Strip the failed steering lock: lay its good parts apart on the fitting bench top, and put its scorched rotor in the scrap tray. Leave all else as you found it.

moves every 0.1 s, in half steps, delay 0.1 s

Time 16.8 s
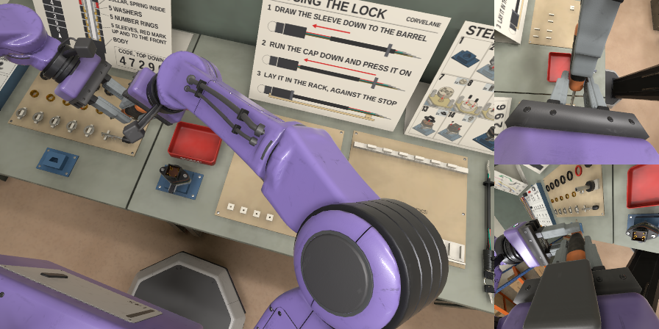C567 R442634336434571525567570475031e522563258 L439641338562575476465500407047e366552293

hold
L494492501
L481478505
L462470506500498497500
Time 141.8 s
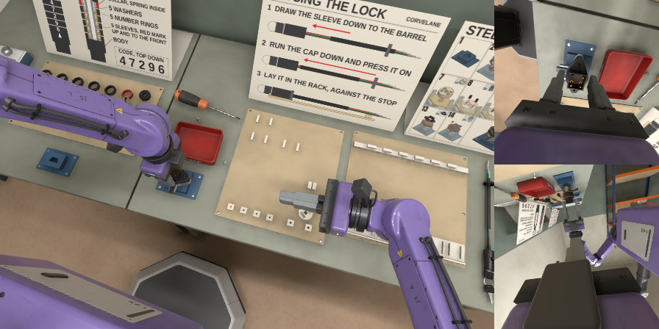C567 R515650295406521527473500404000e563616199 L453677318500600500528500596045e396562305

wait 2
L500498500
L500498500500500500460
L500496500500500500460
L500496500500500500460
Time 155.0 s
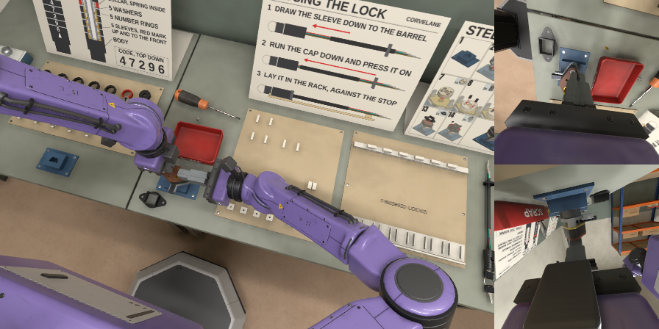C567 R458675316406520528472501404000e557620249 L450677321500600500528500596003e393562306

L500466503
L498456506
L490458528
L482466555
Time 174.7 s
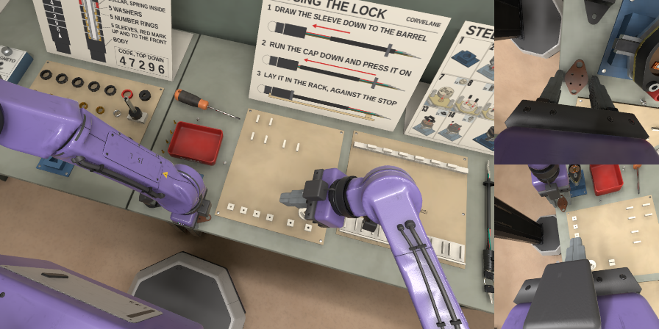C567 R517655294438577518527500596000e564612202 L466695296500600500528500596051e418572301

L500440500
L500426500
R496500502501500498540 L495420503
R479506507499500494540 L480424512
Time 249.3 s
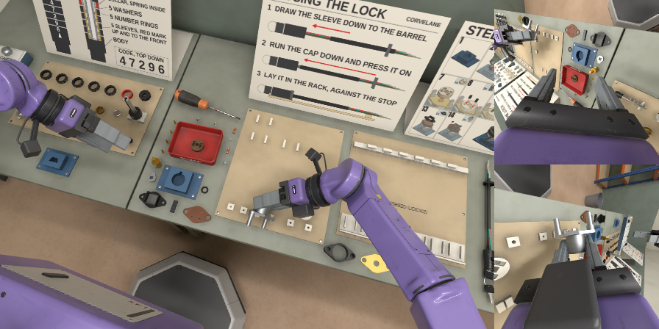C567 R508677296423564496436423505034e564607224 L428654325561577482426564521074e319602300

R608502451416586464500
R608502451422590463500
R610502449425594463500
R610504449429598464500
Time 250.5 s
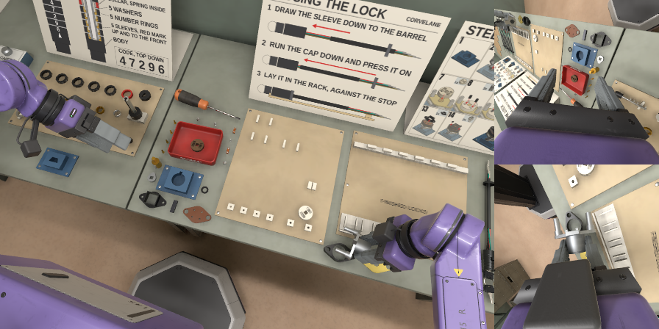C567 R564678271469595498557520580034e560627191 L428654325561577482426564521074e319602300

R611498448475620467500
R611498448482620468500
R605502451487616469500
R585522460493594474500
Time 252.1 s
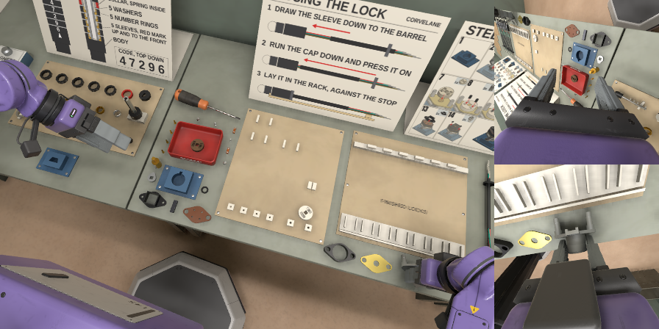C567 R596691256500600499596500472046e553640185 L428654325561577482426564521074e319602300

hold
R498488499
R498468499
R497438500
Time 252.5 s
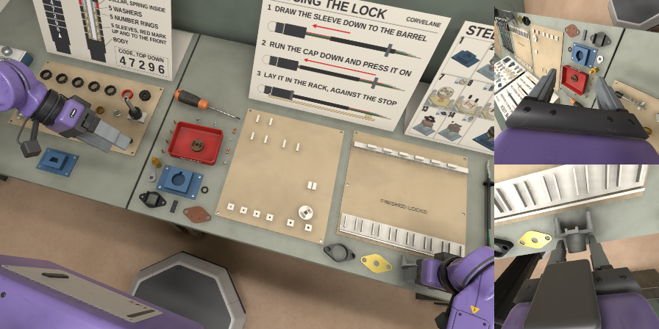C567 R596690256500600499596500472046e553640185 L428654325561577482426564521074e319602300

R490406503
R481390505
R468386511
R464400510
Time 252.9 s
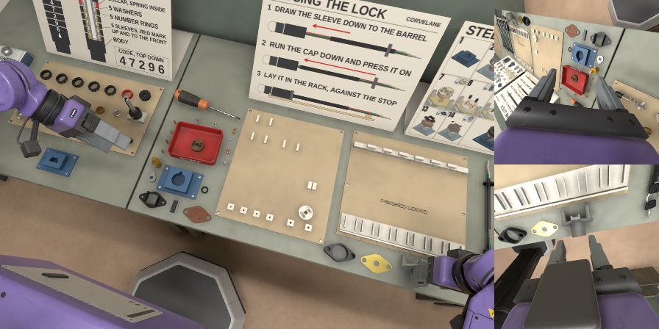C567 R594674257500600499596500472046e555635184 L428654325561577482426564521074e319602300

R467424509
R477450507
hold
hold
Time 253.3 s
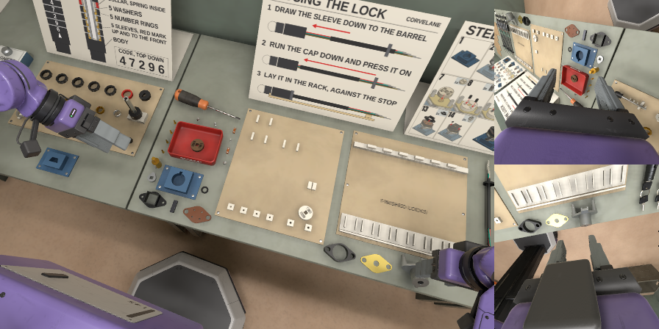C567 R589661258500600499596500472046e556631185 L428654325561577482426564521074e319602300

hold
hold
hold
hold
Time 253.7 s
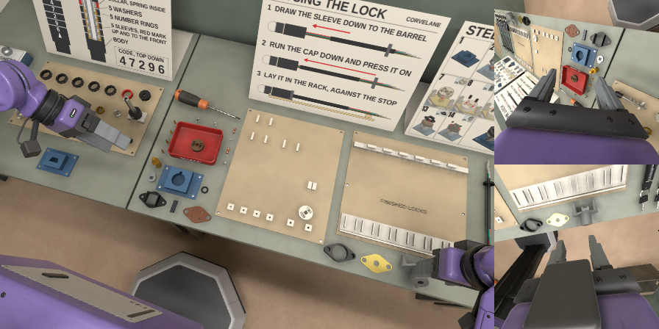C567 R589661258500600499596500472046e557630185 L428654325561577482426564521074e319602300

hold
hold
hold
hold
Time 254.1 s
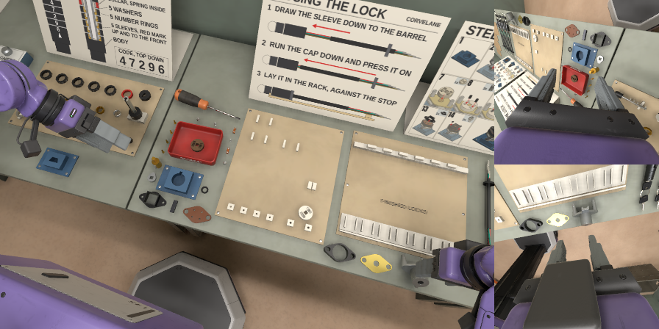C567 R589661258500600499596500472046e557630185 L428654325561577482426564521074e319602300

done
